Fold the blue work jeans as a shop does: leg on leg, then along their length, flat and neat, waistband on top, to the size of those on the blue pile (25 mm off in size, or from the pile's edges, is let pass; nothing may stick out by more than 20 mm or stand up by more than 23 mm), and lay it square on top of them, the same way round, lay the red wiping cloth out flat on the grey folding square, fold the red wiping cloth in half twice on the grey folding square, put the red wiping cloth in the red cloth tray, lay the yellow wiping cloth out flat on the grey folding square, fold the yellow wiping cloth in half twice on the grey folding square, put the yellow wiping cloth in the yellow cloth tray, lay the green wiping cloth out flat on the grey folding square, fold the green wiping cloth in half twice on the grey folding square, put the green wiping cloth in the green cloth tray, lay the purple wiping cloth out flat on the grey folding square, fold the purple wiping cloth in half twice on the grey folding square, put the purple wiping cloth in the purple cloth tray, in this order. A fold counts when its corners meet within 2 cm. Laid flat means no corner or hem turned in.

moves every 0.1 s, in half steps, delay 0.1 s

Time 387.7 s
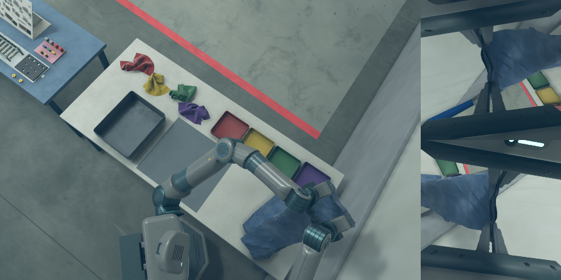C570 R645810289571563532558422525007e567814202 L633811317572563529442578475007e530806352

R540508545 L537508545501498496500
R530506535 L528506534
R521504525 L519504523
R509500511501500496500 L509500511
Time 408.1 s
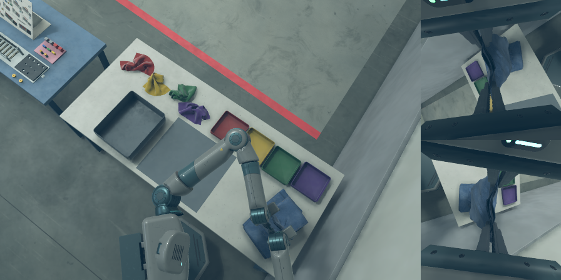C570 R609907279538590520575457550007e585850181 L593909304540590517425543449007e543839374

R474530481 L472532483496498504500
R484516488 L483518489
hold
L494502497499500501500
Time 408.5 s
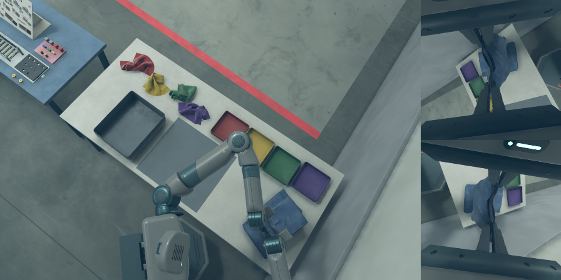C570 R605913276535592519576460552007e586853178 L589916301537592516424540448007e546842372

R496498499
hold
hold
hold
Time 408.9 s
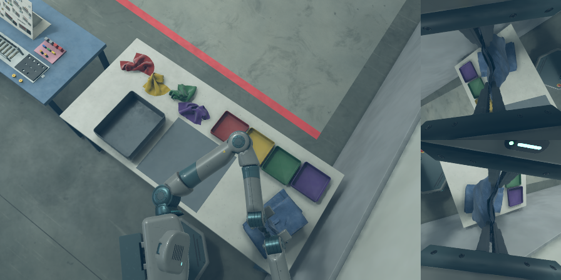C570 R605914276535592519576460552007e586853178 L588916301536592515424539448007e546842372

L497496500
hold
hold
L497498500
hold
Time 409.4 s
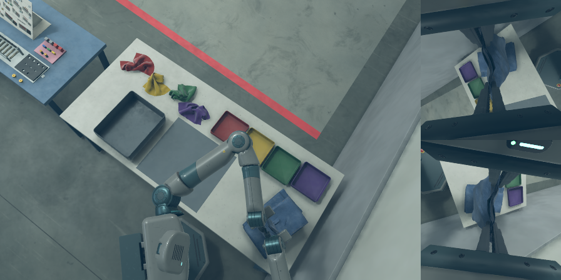C570 R605914276535592519576460552007e586853178 L588916301536592515424539448007e546842372

hold
R491504495499500501500 L490504496
R484512491497498503500 L483514489499500504500
R472528483496498507500e501510493 L471528482497498506500
R463542475495498509500 L462542471495498509500
R455554467493498510500 L453552465493498510500e522526482
